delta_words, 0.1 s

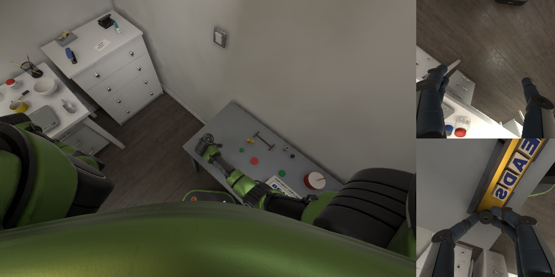R -3 962 337, 0 100 0, -21 0 -98, 19, tips 0 -20 146, 12 17 147, -12 16 147. L -719 767 215, 0 100 0, -8 0 -100, 126, tips 0 75 145, 12 -74 147, -12 -74 147. Base. Camera 1029, 0 92 39, 100 0 0

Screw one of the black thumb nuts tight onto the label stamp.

R down 1 cw 20 close 17t500511496i500489496m500490497 L right 0 tipaway 0 B500500500
